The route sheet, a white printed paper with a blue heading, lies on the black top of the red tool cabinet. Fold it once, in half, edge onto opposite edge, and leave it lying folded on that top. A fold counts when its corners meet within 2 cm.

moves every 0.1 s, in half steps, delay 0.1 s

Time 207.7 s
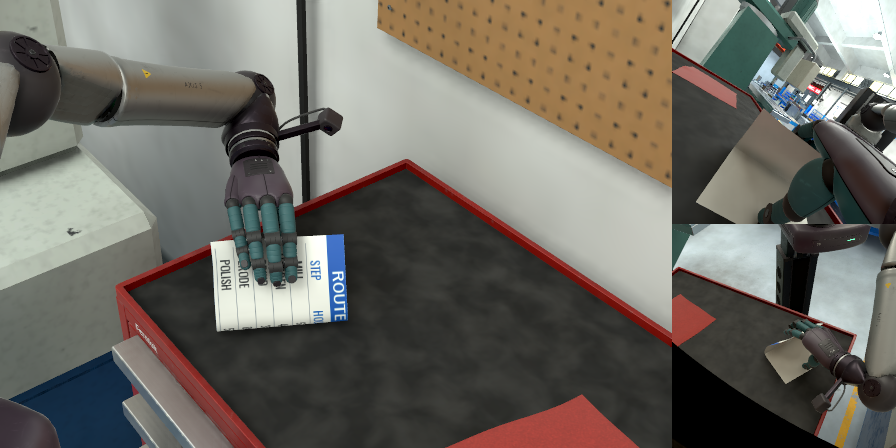C537 R485667454512581443512442420087t515497625i521599625m504598625r487599621l472598606e421603445

hold
R498504500t500497499i500498500m500498500r500498500l500499500
R497506503502498500500t500503501m500499500r500495500l500497502e491516502
Rt500511502i500495501m500497500r500495500e489516502
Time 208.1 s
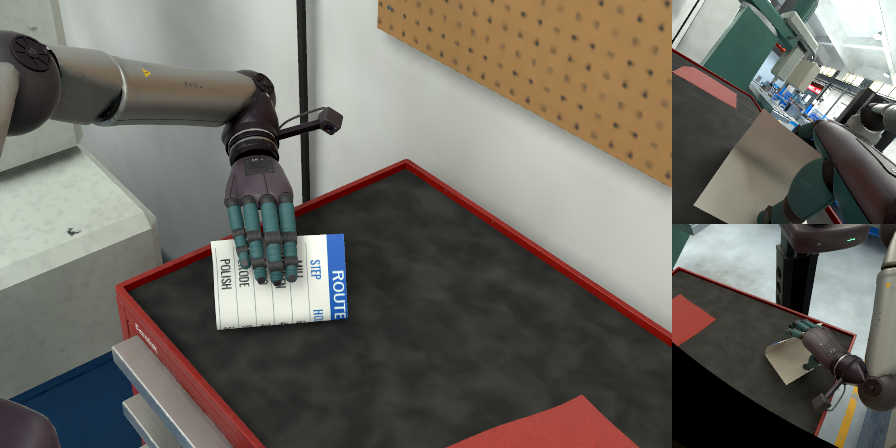C537 R485667454512581443513442420089t515494624i521599625m504598625r487599621l473598606e421603445

Rt500516501i500493501m500496500r500496500l500499501
hold
R500500498t500509500i500495500m500497500r500498500l500498501
Rt500506500i500495500m500496500r500496500l500497501
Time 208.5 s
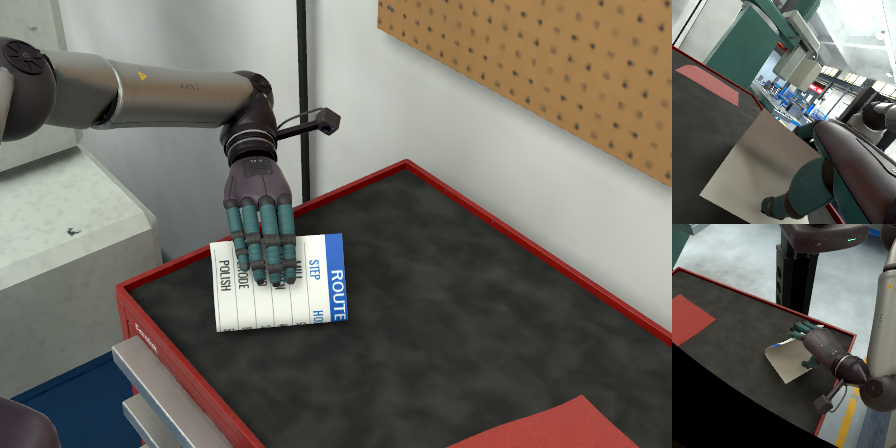C537 R484668455512582444513443419070t515508626i521592626m504594625r487593621l473595607e420605445

Rt500488499i500504499m500500499r500502500l499503499
Rm500501500r500503500
Rm500502500
Rt500497499m500499500r500494500l500495502
